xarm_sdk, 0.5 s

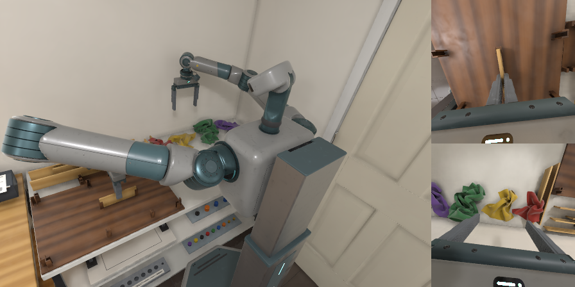R 717 -81 251, 0 0 -100, 0 100 0, 128. L 432 409 40, 0 0 -100, 100 1 0, 7. Base. Camera -352 576 855, 63 -55 -56, -59 -80 12
right.set_servo_cartesian([717.4, -80.7, 251.0, -179.9, -0.1, 180.0])
right.set_gripper_position(850)
left.set_servo_cartesian([431.6, 408.6, 39.6, 179.9, 0.1, 90.3])
left.set_gripper_position(46)
base.move(0.0, 0.0, 0.0)

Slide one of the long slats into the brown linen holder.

right.set_servo_cartesian([718.3, -80.0, 250.8, -179.9, 0.0, 180.0])
left.set_servo_cartesian([431.6, 407.8, 49.1, 179.9, 0.2, 90.8])
left.set_gripper_position(159)
base.move(0.2, 0.1, 0.0)
